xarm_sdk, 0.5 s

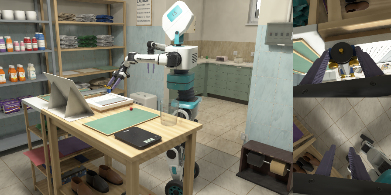R 394 -180 177, -1 0 -100, -92 -39 1, 34. L 612 200 78, 26 66 -70, -93 36 0, 68. Base. Camera -552 1995 572, 40 -88 -26, -91 -42 1
right.set_servo_cartesian([394.2, -180.4, 177.2, 179.5, -0.1, -67.1])
right.set_gripper_position(226)
left.set_servo_cartesian([612.4, 199.5, 78.2, -179.7, 45.3, -110.9])
left.set_gripper_position(453)
base.move(0.0, 0.0, 0.0)

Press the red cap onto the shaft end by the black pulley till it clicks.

right.set_servo_cartesian([394.0, -180.6, 177.3, 179.5, 0.0, -67.1])
left.set_servo_cartesian([561.3, 181.8, 112.3, -179.5, 36.2, -109.0])
